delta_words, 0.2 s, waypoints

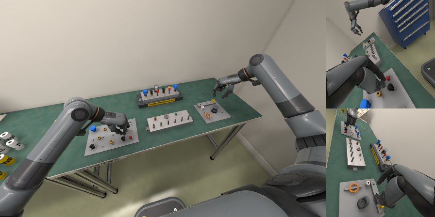R 329 392 507, -4 100 1, -88 -4 47, 17, tips 17 24 123, 26 69 125, 6 44 75, -13 40 67. L -200 466 300, 4 100 0, -95 3 -32, 0, tips 16 -38 123, 24 -51 125, 6 -44 75, -13 -40 67. Base. Head -14 45. Camera 533, 0 71 71, 100 0 0

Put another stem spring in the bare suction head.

R right 1 down 1 away 1 tipaway 0 close 1t500500500m500500500r500500500 L right 1 tipaway 0 open 1t501498500i500501500m500500501r500500501 B500500499
